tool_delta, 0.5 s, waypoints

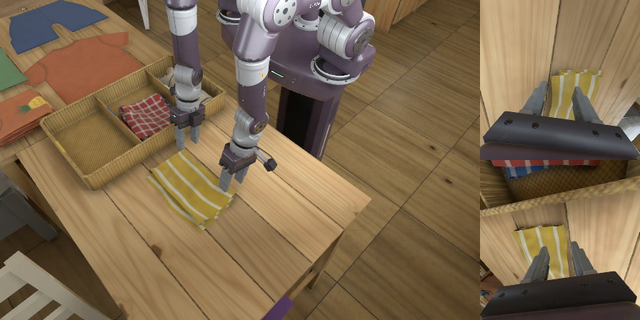R -167 763 658, -11 96 -25, 70 26 67, 44. L -28 765 510, -23 96 -17, -69 -29 -66, 50. Base. Camera 831, 0 79 61, 100 1 0

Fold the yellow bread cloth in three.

R496490528474510502500 L491507527529504500500 B500500500
